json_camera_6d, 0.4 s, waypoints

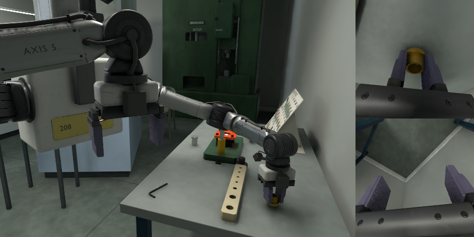R -86 40 430, -1 97 26, 87 -12 48, 94. L 302 247 778, -1 97 26, 100 -1 10, 27. Base. Camera 1288, 1 -97 -26
{"right": {"position": [-0.086, 0.040, 0.430], "rotation": [-0.494, -0.229, 0.839, 0.869, -0.116, 0.481], "gripper": 0.094}, "left": {"position": [0.302, 0.247, 0.778], "rotation": [-0.097, -0.259, 0.961, 0.995, -0.014, 0.097], "gripper": 0.027}, "base": [0.000, 0.000, 0.000]}

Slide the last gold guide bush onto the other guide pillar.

{"right": {"position": [-0.085, 0.039, 0.430], "rotation": [-0.494, -0.228, 0.839, 0.869, -0.116, 0.481], "gripper": 0.094}, "left": {"position": [0.285, 0.129, 0.814], "rotation": [-0.490, -0.234, 0.840, 0.872, -0.117, 0.476], "gripper": 0.000}, "base": [0.000, 0.000, 0.000]}
